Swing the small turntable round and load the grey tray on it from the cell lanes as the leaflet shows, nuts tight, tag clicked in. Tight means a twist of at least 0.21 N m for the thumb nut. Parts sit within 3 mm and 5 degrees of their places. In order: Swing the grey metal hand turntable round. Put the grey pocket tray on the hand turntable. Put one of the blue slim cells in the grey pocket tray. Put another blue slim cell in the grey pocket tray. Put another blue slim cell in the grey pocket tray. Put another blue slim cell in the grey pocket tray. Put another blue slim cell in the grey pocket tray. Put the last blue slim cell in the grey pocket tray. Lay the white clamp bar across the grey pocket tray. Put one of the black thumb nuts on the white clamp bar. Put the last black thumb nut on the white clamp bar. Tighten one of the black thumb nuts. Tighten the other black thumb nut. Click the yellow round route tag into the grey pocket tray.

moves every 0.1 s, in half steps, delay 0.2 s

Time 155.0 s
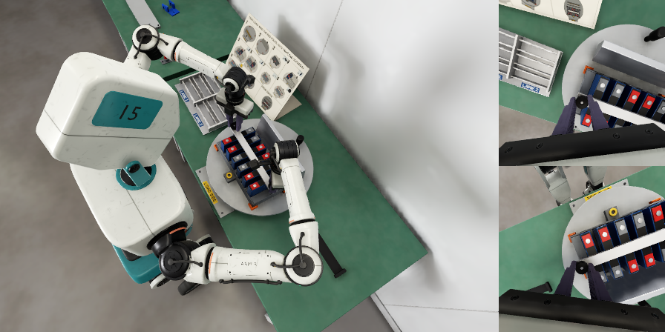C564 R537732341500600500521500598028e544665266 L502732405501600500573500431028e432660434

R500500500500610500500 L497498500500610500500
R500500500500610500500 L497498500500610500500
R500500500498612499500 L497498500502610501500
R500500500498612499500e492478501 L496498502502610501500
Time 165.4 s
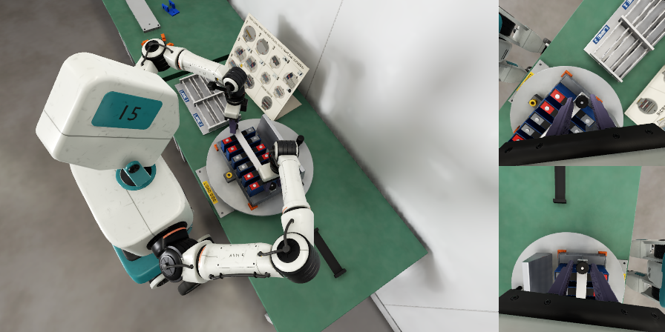C564 R537732341500600500412500452042e535647268 L502732405500600500506500600042e435674437

R503500500500428500500 L500500500500400500500
R511496495500452497500 L500500500498398499500
R522492489499478492500 L500500500498398499500
R540484482498484486500 L500498500500398500500e500486497
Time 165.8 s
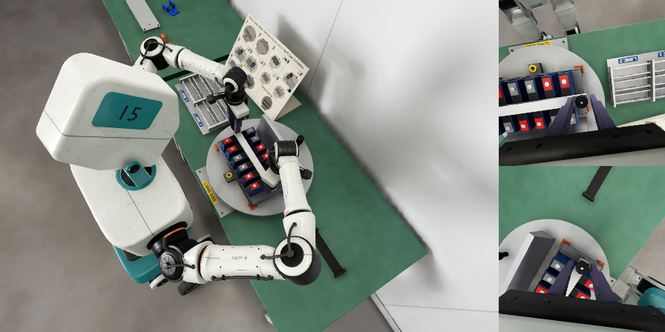C564 R539731340501600500445500416042e537650267 L502732405500600500436500577042e434672437

R558476473498478479500 L500498500500400500500
R569472468497474476500e489488470 L500500500500400500500
R571472469496474475500 L498502499500398500500
R571472469497474473500 L500500500500398500500
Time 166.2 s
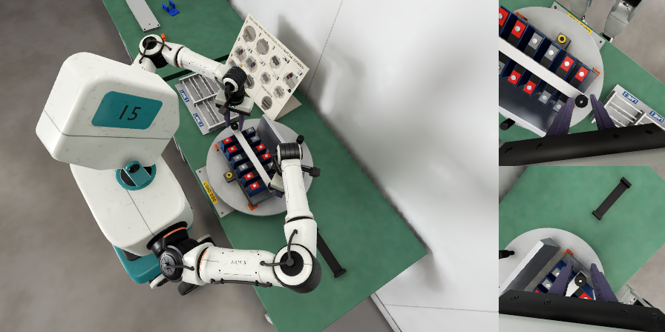C564 R550727335515599499460506409042e536648261 L502732405500600500401500511042e434670437

R572472468497472473500 L500500500498400499500e497486498
R572470468495472472500 L501498498498400499500
R571470469495474472500e500524456 L500500500500400500500
R572470470497474473500e501530454 L502500501500398500500
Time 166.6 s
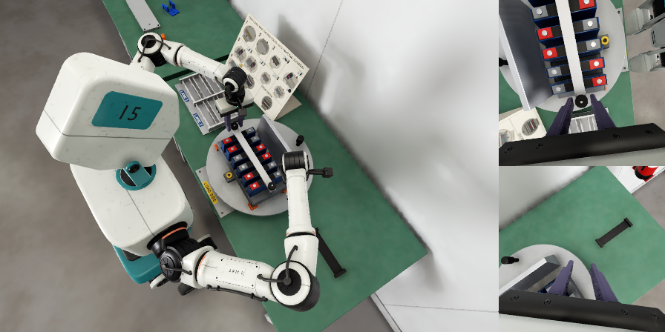C564 R566721328534594502481509402042e534649253 L501732405500600500421500439042e433667436

R572472468496472475500 L500500500500398500500
R570468471497472473500 L498500499500400500500
R568468472497474473500 L498500499500400500500e496482495
R570470471497474473500e495544452 L500500500500400500500
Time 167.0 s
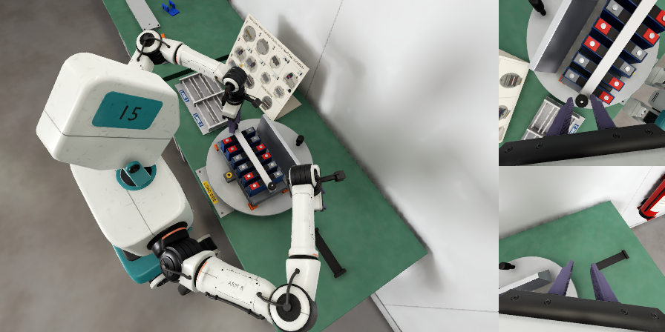C564 R581714322551586509504508400042e533655242 L501732405500600500485500401042e433664436

R568470472497474473500 L500496500500406500500
R559474476497478476500 L500486500500440500500
R548476480497482480500 L499470502
R532484486498486486500 L498446503500496500500
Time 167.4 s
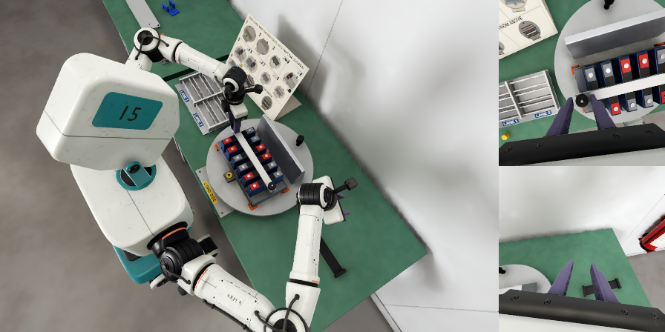C564 R595707316564575518524503403042e532663232 L501731405500600500546500411042e432661434

R520490492499492492500 L494430505
R510496497 L482436515501496498500
L470458528504492498503
L456488542505486496500
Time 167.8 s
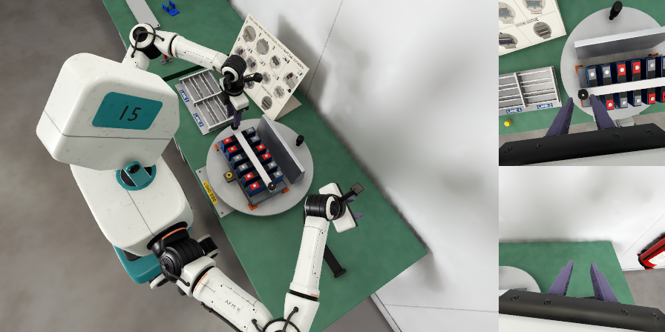C564 R601705314567571521531500405042e531666229 L500718406501600500549500413042e429656434

L443512553508482496500
L433530560508480496500e420512529
L431538564509478494500e414518528
L428542567509476494500e412528524
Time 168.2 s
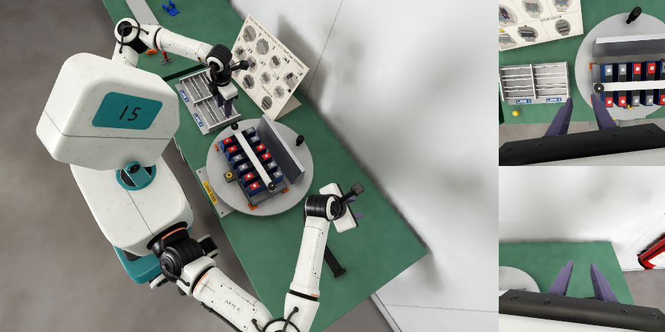C564 R601705314567571521530500405042e531666229 L488719417504600506560502420045e415657439

L427544566508478496500e413534519
L427544566508478496500e412538514
L429542565509478494500
L429542565509476494500
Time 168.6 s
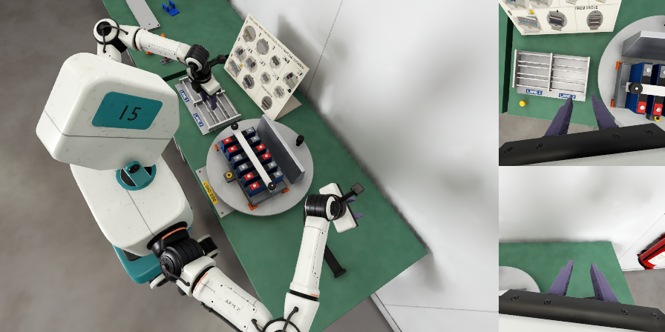C564 R601705314567571521530500405042e531666229 L472728432507599513573504432045e395664444

L427544566508476496500
L427544566508478496500
L427542566511478495500
L427542566511476495500
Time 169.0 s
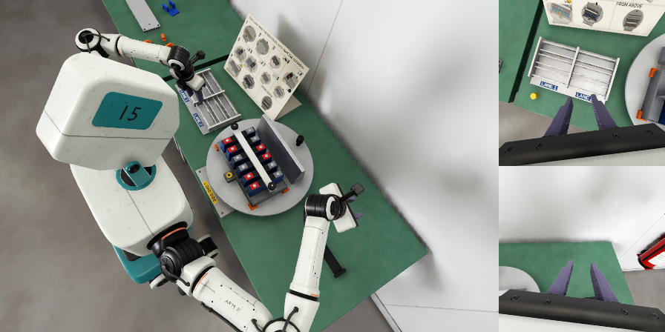C564 R601705314567571521530500405042e531666229 L456738446509598520584503446045e376675443

L427542566509476494500
L427542566509478494500
L427544566510478497500
L427542566511478495500
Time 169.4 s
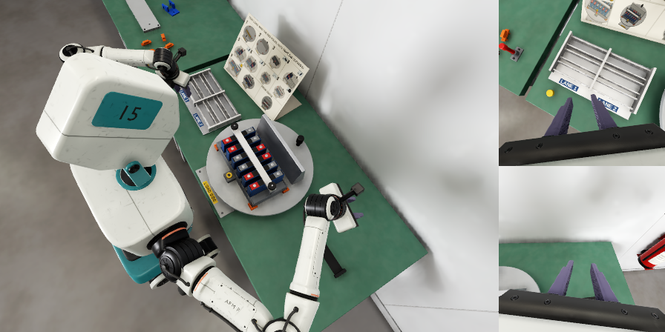C564 R601705314567571521530500405042e531666229 L440747460509595528592502461045e359687436

L429540562509478494500e447536458
L438534557508480496500e463534466
L450528546507484497500e474526474
L466520530504488498500e483514483
